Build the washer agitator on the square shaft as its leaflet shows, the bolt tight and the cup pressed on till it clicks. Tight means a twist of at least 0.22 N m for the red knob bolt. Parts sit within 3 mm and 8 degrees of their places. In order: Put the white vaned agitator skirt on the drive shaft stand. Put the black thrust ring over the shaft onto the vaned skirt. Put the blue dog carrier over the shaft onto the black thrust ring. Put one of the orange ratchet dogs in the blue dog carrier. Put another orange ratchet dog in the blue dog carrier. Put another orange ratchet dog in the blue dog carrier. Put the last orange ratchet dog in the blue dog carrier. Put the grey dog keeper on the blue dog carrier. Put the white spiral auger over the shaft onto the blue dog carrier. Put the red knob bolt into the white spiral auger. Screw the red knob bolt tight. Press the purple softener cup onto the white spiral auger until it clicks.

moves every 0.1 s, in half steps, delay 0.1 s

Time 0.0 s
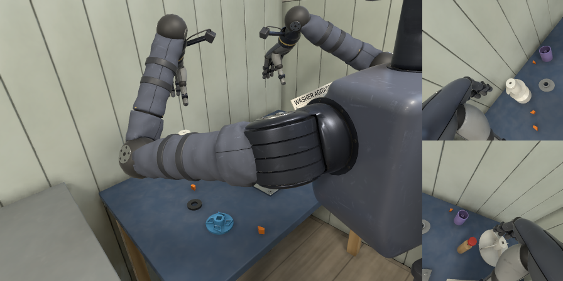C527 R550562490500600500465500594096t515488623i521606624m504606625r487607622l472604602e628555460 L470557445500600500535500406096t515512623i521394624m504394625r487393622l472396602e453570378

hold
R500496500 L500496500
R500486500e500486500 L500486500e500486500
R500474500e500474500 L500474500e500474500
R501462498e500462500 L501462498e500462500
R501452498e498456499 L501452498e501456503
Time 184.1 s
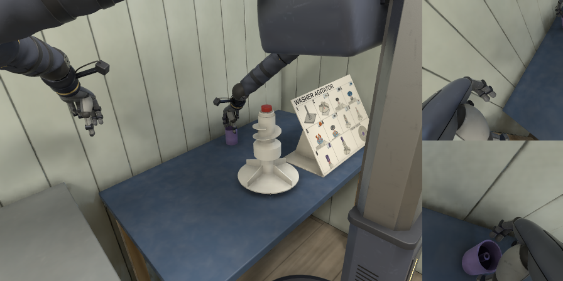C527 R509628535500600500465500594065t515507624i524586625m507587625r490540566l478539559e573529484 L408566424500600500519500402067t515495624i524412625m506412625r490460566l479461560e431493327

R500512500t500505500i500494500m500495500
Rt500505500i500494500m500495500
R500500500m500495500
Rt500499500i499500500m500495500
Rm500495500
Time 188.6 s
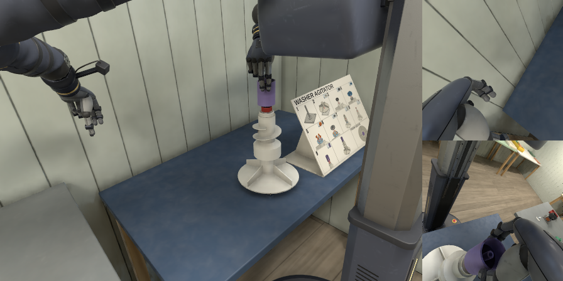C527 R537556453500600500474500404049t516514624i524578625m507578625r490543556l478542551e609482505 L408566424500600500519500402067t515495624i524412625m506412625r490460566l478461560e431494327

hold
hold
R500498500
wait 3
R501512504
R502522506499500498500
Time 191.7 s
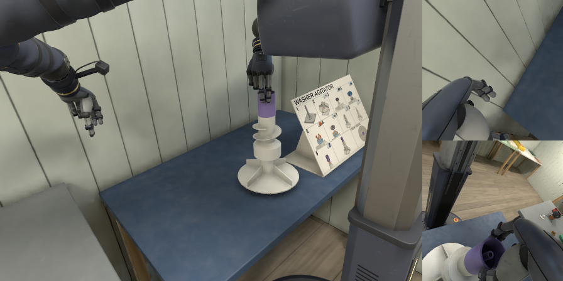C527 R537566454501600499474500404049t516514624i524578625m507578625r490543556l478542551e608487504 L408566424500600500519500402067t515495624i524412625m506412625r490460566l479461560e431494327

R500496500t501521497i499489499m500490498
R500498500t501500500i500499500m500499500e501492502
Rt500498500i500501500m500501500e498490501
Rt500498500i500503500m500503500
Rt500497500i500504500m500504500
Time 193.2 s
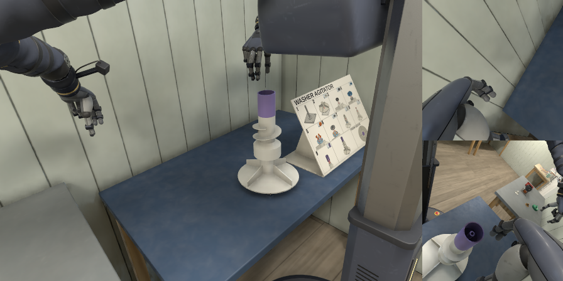C527 R536551475500600499434499425076t515501625i524592626m507592626r490540566l478539559e624478500 L409566424500600500519500402067t515495624i524412625m506412625r490460566l479461560e431494327

R494518592503558500500
R494520589503558500500l501500501
R495522586500558500500
R495526586500558500500
R493526587503558500500
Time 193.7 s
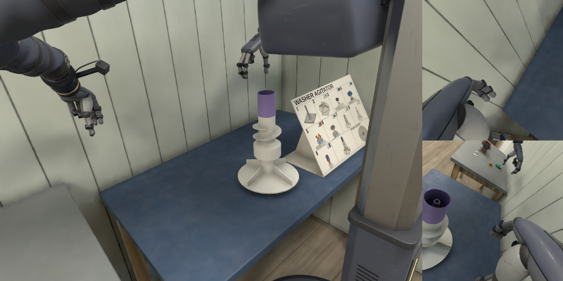C527 R534557499500600499405500469076t515501625i524592626m507592626r490540566l479539560e628479498 L408566424500600500519500402067t515495624i524412625m506412625r490460566l478461560e431494327

R494526592503558500500
R494526595503558500500e485496507
R494526597502556499500e473494512
R492522599501550502500e469498513
R495516583501540502500
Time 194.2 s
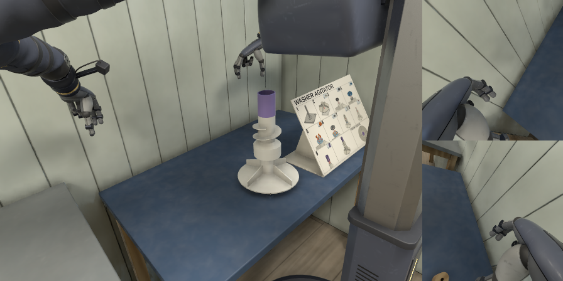C527 R532564527500600499403500524076t515501625i524592626m507592626r490540566l479539560e624479500 L408566424500600500519500402067t515495624i524412625m506412625r490460566l479461560e431493327

R498510559502526499500
R498504531502514499500
hold
hold
hold
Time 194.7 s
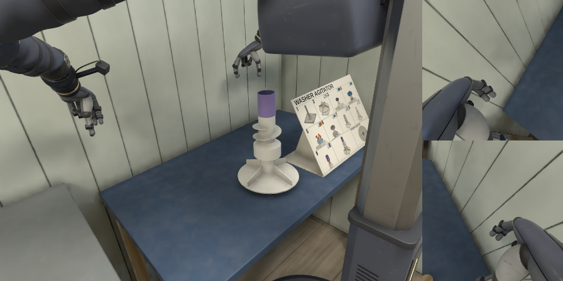C527 R532565533500600500405500533076t515501625i524592626m507592626r490540566l479539560e621480502 L408566424500600500519500402067t515495624i524412625m506412625r490460566l479461560e431493327

hold
hold
hold
hold
hold
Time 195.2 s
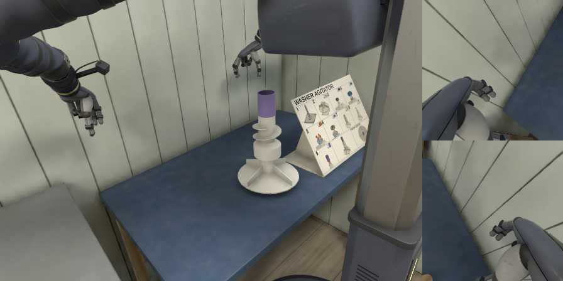C527 R532565533500600500405500532076t515501625i524592626m507592626r490540566l479539560e621480502 L408566424500600500519500402067t515495624i524412625m506412625r490460566l479461560e431493327

hold
hold
hold
hold
hold
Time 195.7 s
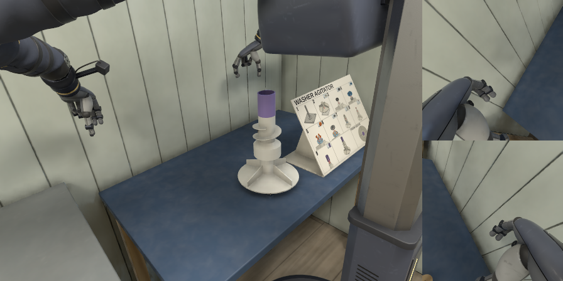C527 R532565533500600500405500532076t515501625i524592626m507592626r490540566l479539560e621480502 L408566424500600500519500402067t515495624i524412625m506412625r490460566l479461560e431493327

done
